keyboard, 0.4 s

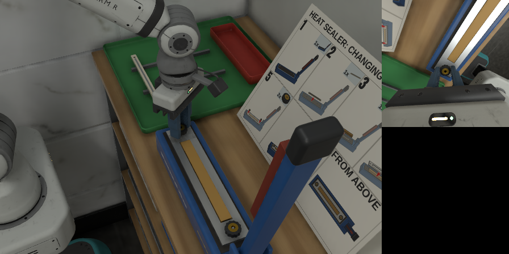R -28 626 634, 0 100 0, -52 0 -86, 27. Base. Camera 717, -1 70 71, 100 1 0

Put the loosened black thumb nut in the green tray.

> d1 r4 q24 x5
